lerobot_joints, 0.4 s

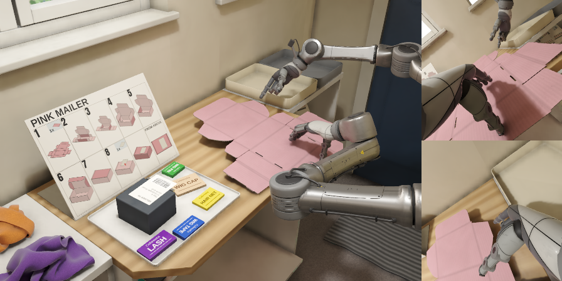R joints 83 63 -84 57 -51 50 -119, 810 -265 898, 8 86 -50, 70 -41 -58, 74, tips 9 -10 133, 16 112 134, 6 47 80, -11 43 71. L joints 73 27 -75 127 21 -99 93, 559 -88 826, 31 -8 -95, -92 22 -32, 104, tips 9 10 133, 25 -112 135, 6 -112 136, -11 -114 132. Torso joints 505. Base. Camera 169 1100 1591, 48 -71 -52, -83 -56 0
{"right_j1.pos": 82.5, "right_j2.pos": 63.1, "right_j3.pos": -84.4, "right_j4.pos": 57.4, "right_j5.pos": -50.6, "right_j6.pos": 50.4, "right_j7.pos": -118.7, "right_grip.pos": 71, "right_thumb_x.pos": 8.7, "right_thumb_y.pos": -10.4, "right_thumb_z.pos": 132.9, "right_index_x.pos": 16.2, "right_index_y.pos": 112.1, "right_index_z.pos": 134.3, "right_middle_x.pos": 6.5, "right_middle_y.pos": 47.0, "right_middle_z.pos": 80.4, "right_ring_x.pos": -10.7, "right_ring_y.pos": 43.3, "right_ring_z.pos": 71.3, "left_j1.pos": 73.5, "left_j2.pos": 26.9, "left_j3.pos": -75.2, "left_j4.pos": 126.8, "left_j5.pos": 20.9, "left_j6.pos": -98.8, "left_j7.pos": 92.6, "left_grip.pos": 100, "left_thumb_x.pos": 8.7, "left_thumb_y.pos": 10.1, "left_thumb_z.pos": 133.0, "left_index_x.pos": 25.1, "left_index_y.pos": -112.2, "left_index_z.pos": 135.0, "left_middle_x.pos": 6.4, "left_middle_y.pos": -112.3, "left_middle_z.pos": 135.5, "left_ring_x.pos": -11.5, "left_ring_y.pos": -113.7, "left_ring_z.pos": 131.6, "t1.pos": 505.4, "forward.pos": 0.0, "left.pos": 0.0, "turn_left.pos": 0.0}

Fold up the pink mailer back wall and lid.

{"right_j1.pos": 82.5, "right_j2.pos": 63.0, "right_j3.pos": -84.4, "right_j4.pos": 57.3, "right_j5.pos": -50.6, "right_j6.pos": 50.5, "right_j7.pos": -118.7, "right_grip.pos": 71, "right_thumb_x.pos": 8.9, "right_thumb_y.pos": -10.5, "right_thumb_z.pos": 132.9, "right_index_x.pos": 16.1, "right_index_y.pos": 111.9, "right_index_z.pos": 134.0, "right_middle_x.pos": 6.5, "right_middle_y.pos": 47.0, "right_middle_z.pos": 80.5, "right_ring_x.pos": -10.7, "right_ring_y.pos": 43.4, "right_ring_z.pos": 71.0, "left_j1.pos": 73.1, "left_j2.pos": 26.9, "left_j3.pos": -75.7, "left_j4.pos": 126.7, "left_j5.pos": 20.1, "left_j6.pos": -98.4, "left_j7.pos": 92.7, "left_grip.pos": 100, "left_thumb_x.pos": 8.7, "left_thumb_y.pos": 9.3, "left_thumb_z.pos": 133.1, "left_index_x.pos": 25.0, "left_index_y.pos": -112.0, "left_index_z.pos": 134.5, "left_middle_x.pos": 6.4, "left_middle_y.pos": -112.5, "left_middle_z.pos": 135.5, "left_ring_x.pos": -11.4, "left_ring_y.pos": -113.7, "left_ring_z.pos": 131.6, "t1.pos": 505.1, "forward.pos": -0.2, "left.pos": 0.0, "turn_left.pos": 0.0}
